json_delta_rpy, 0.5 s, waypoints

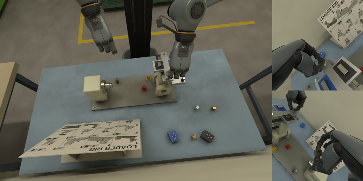R 497 -169 321, 0 0 -100, 97 26 0, 9, tips 17 28 107, 25 63 109, 6 45 64, -14 43 56. L 617 71 277, 1 1 -100, -98 21 -1, 0, tips 17 -36 122, 25 -60 125, 6 -44 71, -13 -41 63. Base. Camera 881 -76 752, -40 -1 -92, 10 99 -5

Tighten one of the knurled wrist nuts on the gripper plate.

{"right": {"position": {"x": -0.4, "y": -1.3, "z": 0.0}, "rotation": {"roll": 0.1, "pitch": 0.0, "yaw": 0.0}, "grip": 0.00, "thumb": {"thumb_x": 0.9, "thumb_y": 3.8, "thumb_z": -1.8}, "index": {"index_x": 0.0, "index_y": -5.5, "index_z": -2.4}, "middle": {"middle_x": 0.0, "middle_y": 0.1, "middle_z": 0.0}, "ring": {"ring_x": 0.2, "ring_y": -0.4, "ring_z": 0.4}}, "left": {"position": {"x": -0.3, "y": -4.7, "z": 0.5}, "rotation": {"roll": -0.3, "pitch": 0.8, "yaw": -50.3}, "thumb": {"thumb_x": 1.2, "thumb_y": -7.3, "thumb_z": -1.6}, "index": {"index_x": -1.1, "index_y": 11.1, "index_z": -4.2}, "middle": {"middle_x": 0.0, "middle_y": -0.1, "middle_z": -5.9}, "ring": {"ring_x": -0.1, "ring_y": -1.0, "ring_z": -6.0}}}
